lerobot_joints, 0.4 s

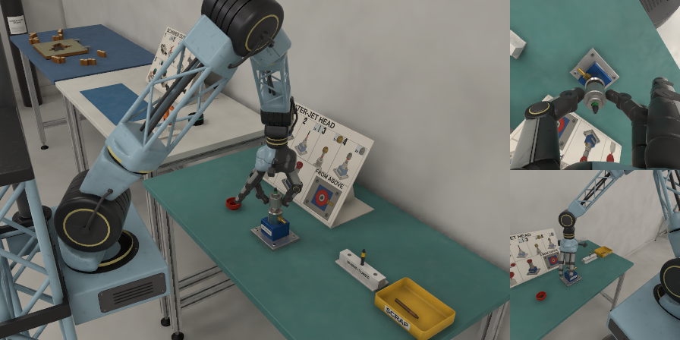R joints 24 36 50 121 -42 43 -85, 584 152 939, 0 0 -100, -75 66 0, 36, tips 0 -31 176, 30 105 172, 0 29 178, -30 95 176. Torso joints 505. Camera -50 -953 1734, 40 78 -48, 89 -46 0
{"j1.pos": 24.5, "j2.pos": 36.0, "j3.pos": 50.5, "j4.pos": 120.9, "j5.pos": -42.0, "j6.pos": 42.6, "j7.pos": -85.4, "grip.pos": 24, "thumb_x.pos": 0.0, "thumb_y.pos": -30.6, "thumb_z.pos": 175.7, "index_x.pos": 30.3, "index_y.pos": 105.4, "index_z.pos": 172.0, "middle_x.pos": 0.0, "middle_y.pos": 28.7, "middle_z.pos": 178.0, "ring_x.pos": -30.3, "ring_y.pos": 95.4, "ring_z.pos": 176.2, "t1.pos": 505.1}

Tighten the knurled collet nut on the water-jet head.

{"j1.pos": 24.5, "j2.pos": 36.0, "j3.pos": 50.5, "j4.pos": 120.9, "j5.pos": -42.0, "j6.pos": 42.5, "j7.pos": -85.4, "grip.pos": 32, "thumb_x.pos": 0.0, "thumb_y.pos": -37.5, "thumb_z.pos": 175.7, "index_x.pos": 30.3, "index_y.pos": 118.9, "index_z.pos": 162.0, "middle_x.pos": 0.0, "middle_y.pos": 34.4, "middle_z.pos": 178.1, "ring_x.pos": -30.3, "ring_y.pos": 120.4, "ring_z.pos": 160.2, "t1.pos": 505.0}
